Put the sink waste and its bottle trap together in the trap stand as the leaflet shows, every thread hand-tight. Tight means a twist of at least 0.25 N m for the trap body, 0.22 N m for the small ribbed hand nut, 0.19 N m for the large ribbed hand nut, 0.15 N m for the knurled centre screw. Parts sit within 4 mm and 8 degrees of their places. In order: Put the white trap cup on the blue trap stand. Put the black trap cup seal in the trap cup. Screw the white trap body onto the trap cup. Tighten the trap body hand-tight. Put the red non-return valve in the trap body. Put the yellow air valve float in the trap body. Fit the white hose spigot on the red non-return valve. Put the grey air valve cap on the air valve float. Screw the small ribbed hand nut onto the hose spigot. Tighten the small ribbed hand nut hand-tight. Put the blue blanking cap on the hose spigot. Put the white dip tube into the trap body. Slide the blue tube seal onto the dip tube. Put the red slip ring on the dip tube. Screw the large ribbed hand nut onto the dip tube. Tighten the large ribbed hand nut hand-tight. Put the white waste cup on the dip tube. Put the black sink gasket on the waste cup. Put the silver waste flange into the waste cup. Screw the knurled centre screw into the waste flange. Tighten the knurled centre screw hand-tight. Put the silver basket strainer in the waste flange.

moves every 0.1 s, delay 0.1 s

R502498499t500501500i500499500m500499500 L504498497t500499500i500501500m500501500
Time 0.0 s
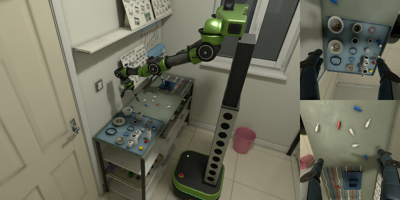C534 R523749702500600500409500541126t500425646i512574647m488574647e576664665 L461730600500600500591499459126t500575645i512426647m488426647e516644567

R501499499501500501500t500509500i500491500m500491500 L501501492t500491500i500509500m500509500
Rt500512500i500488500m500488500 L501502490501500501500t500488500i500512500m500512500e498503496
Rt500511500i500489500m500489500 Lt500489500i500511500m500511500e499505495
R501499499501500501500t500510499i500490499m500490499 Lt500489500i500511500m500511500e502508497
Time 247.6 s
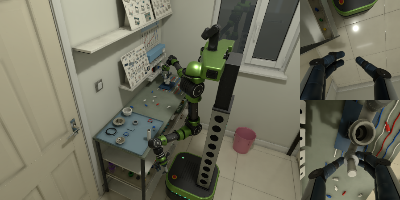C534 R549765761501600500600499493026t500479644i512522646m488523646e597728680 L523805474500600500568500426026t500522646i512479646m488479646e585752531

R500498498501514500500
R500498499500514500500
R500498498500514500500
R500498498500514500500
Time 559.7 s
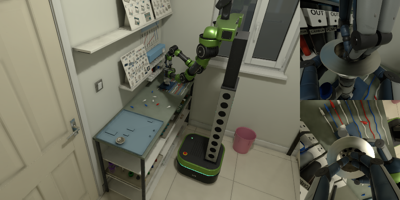C534 R556739775500600500565500424004t500489646i512509646m488510646e632715714 L557747774478526594597500523068t500542645i512456646m488457646e586705643

hold
Ri500502501m500500501
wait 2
Rt500505500i500496500m500501500
hold
Rt500505500i500495500
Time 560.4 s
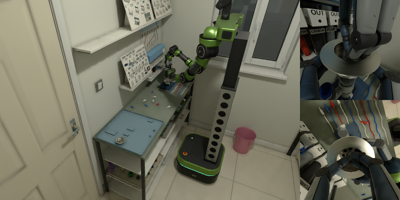C534 R556739775500600500565500424003t500490646i512509647m488510646e632715714 L557747774478526594597500523068t500542645i512456646m488457646e586705643

Rt500505497i500496498m500497499
Ri500495498m500496499
Rt500506496i500494497
Rt500507496m500496499
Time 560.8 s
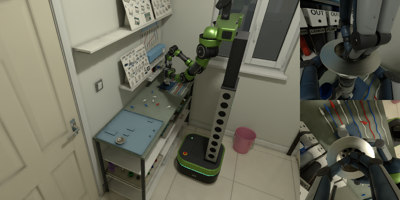C534 R556739776500600500565500424000t500492645i512509647m488507645e632715714 L557747774478526594597500523068t500542645i512456646m488457646e586705643

Rt500508496i500493497m500497499
hold
Rt500509496i500492497m500498499
Rt500510495i500491496m500497498
R500500499500500500500
Rt500512495i500490496m500497499
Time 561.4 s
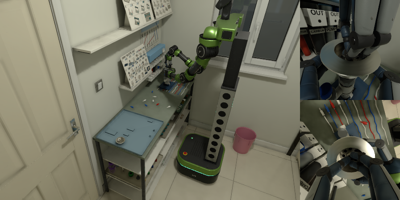C534 R556739776500600500565500424000t500492645i512509646m488504644e632715714 L557747774478526594597500523068t500542645i512456646m488457646e586705643

Rt500509496i500491497m500499500
Rt500504498i500494498m500502501
R501500498t500502499i500495498m500503501
hold
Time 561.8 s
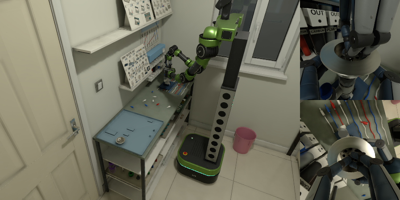C534 R556739776501600500565500424000t500494644i512509647m488503644e632715714 L557747775478526594597500523068t500542645i512456646m488457646e586705643

Rt500501499i500496498
R500499499t500502499m500499500
Rt500503499i500495498
Rt500504498m500498499
Rt500505498i500494498m500497499
Rt500505498m500496499
Rt500504499m500497499
Rt500498501i500498499m500500501
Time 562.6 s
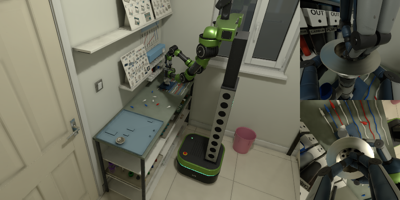C534 R556739776500600500565500424000t500497643i512506646m488505645e632715714 L557747775478526594597500523068t500542645i512456646m488457646e586705643

Rt500493502i500503500m500504501
Rt500492503i500504501m500505502
Rt500493502i500504501
hold
Rm500503501
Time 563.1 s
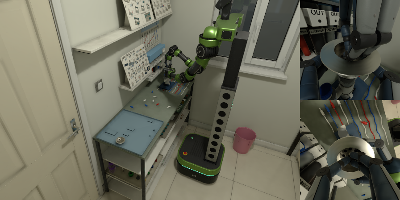C534 R556739776500600500565500424001t500491645i512509646m488508646e632715714 L557747775478526594597500523068t500542645i512456646m488457646e586705643

Rm500503501
Rm500504501
R501499498i500502500
R501496498m500504502
R501495498500500501500
Rm500503501
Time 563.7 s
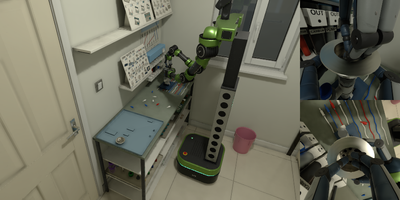C534 R556738776500600500565500424005t500488646i512510646m488511647e632715714 L557747775478526594597500523068t500542645i512456646m488457646e586705643

Ri500500501m500501500
Ri500499500m500499499
Rm500498499
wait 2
Rm500499500
R499501499
R499503499
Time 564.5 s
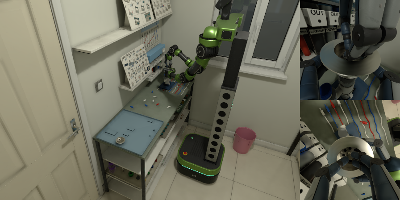C534 R556738776500600500565500424005t500488646i512510647m488511647e632715714 L557747775478526594597500523068t500542645i512456646m488457646e586705643

R499504499
R500505499
R500505499
R501505498
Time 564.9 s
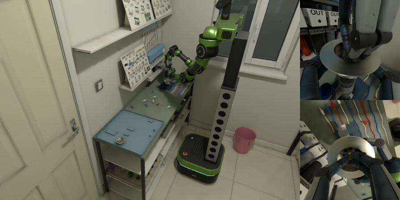C534 R556739776499600500565500424005t500488646i512510647m488510647e632715714 L557747775478526594597500523068t500542645i512456646m488457646e586705643

hold
hold
R500505499
hold
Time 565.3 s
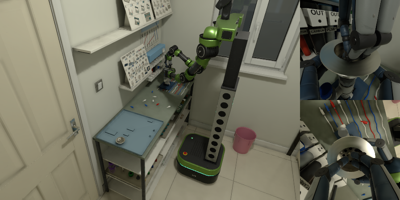C534 R556739775500600500565500424005t500488646i512510646m488510646e632715714 L557747774478526594597500523068t500542645i512456646m488457646e586705643

R500500499 L500500499500500500500
hold
hold
R501500499i500500501
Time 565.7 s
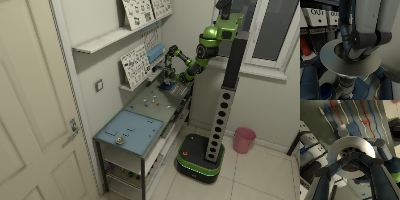C534 R556739776500600500565500424005t500488646i512510646m488510647e632715714 L557747774478526594597500523068t500542645i512456646m488457646e586705643

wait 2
R501499499t500499500i500502500m500502500
R501498498
hold
R502498497i500502500
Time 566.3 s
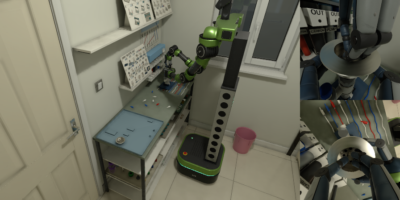C534 R556739776500600500565500424006t500488646i512511647m488511646e632715714 L557747775478526594597500523068t500542645i512456646m488457646e586705643

hold
hold
hold
hold
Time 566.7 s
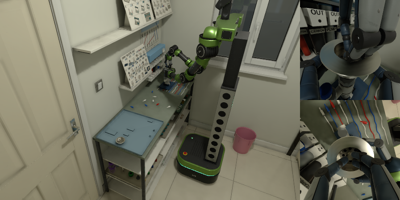C534 R556738775500600500565500424007t500487646i512512646m488511646e632715714 L557747774478526594597500523068t500542645i512456646m488458646e586705643

R501500499
R501501499
R501503499
R501504499i500502501m500502501
R501506499
R500507499
Lt500482497m500511500
R501506498 L499499500
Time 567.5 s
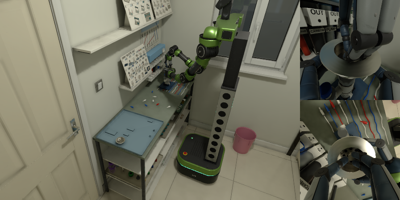C534 R556739775500600500565500424007t500488645i512512647m488512647e632715714 L557747774478526594597500523067t500542645i512456646m488459646e586705643

Rt500499500
Ri500502500
hold
Rt500498500
Rt500498501
Rt500503501i500501500m500501500
Rm500500499
Rt500504500
Rt500503500
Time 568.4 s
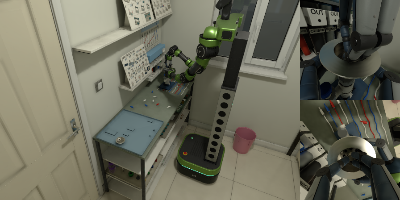C534 R556739775500600500565500424004t500490646i512511646m488512646e632715714 L557747774478526594597499523067t500541645i512456646m488459646e586705643

Rt500510495i500493497m500492497
Rt500520488i500484493m500483493
Rt500526482i500478489m500477489
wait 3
R501505499501505500500
R501505499501510500500
R501505499501514500500
